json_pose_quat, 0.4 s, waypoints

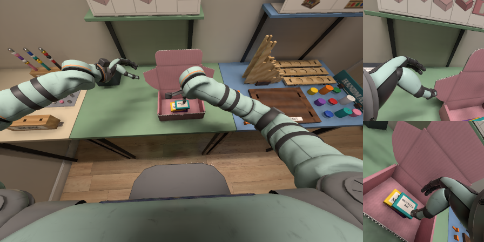R 473 -29 111, 0 5 -100, 100 2 0, 52, tips 12 8 104, 18 72 106, 3 72 105. L 556 173 180, 18 -77 -61, -97 -23 0, 54, tips 13 -6 104, 18 -73 106, 4 -73 105. Base. Camera 128 -1 546, 45 -3 -89, -4 -100 1
{"right": {"position": [0.473, -0.029, 0.111], "rotation": [0.016, -0.701, -0.712, -0.017], "gripper": 0.052, "thumb": [0.012, 0.008, 0.104], "index": [0.018, 0.072, 0.106], "middle": [0.003, 0.072, 0.105]}, "left": {"position": [0.556, 0.173, 0.180], "rotation": [0.275, 0.703, -0.558, 0.345], "gripper": 0.054, "thumb": [0.013, -0.006, 0.104], "index": [0.018, -0.073, 0.106], "middle": [0.004, -0.073, 0.105]}, "base": [0.000, 0.000, 0.000]}

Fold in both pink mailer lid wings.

{"right": {"position": [0.471, -0.180, 0.146], "rotation": [0.173, -0.702, -0.666, -0.182], "gripper": 0.060, "thumb": [0.012, 0.002, 0.104], "index": [0.018, 0.076, 0.105], "middle": [0.003, 0.076, 0.105]}, "left": {"position": [0.556, 0.171, 0.180], "rotation": [0.275, 0.703, -0.558, 0.344], "gripper": 0.055, "thumb": [0.013, -0.005, 0.104], "index": [0.018, -0.073, 0.105], "middle": [0.003, -0.073, 0.105]}}
